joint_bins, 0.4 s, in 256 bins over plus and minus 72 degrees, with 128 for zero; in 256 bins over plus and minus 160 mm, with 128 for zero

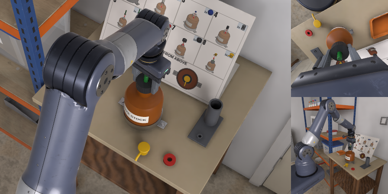R joints 11 40 78 0 62 -168, 549 -92 902, 1 0 -100, 38 92 0, 51. Torso joints 455. Camera -127 -230 1910, 53 10 -84, 28 -96 6

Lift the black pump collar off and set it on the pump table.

128 122 123 128 139 128 93 128
